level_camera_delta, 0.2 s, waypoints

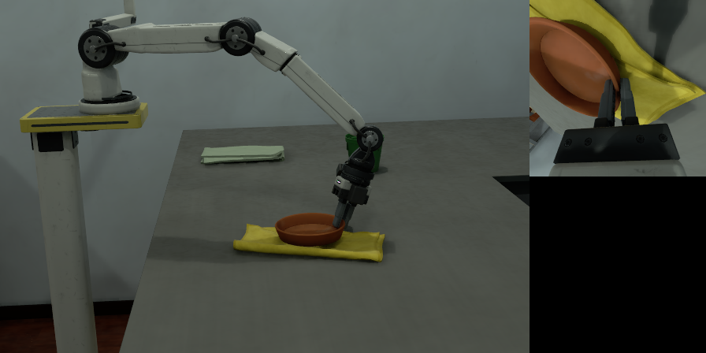R 146 531 1531, -34 94 -11, 89 35 28, 7. Camera 571, -1 27 96, 100 3 0

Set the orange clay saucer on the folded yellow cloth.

R500510501500502501494
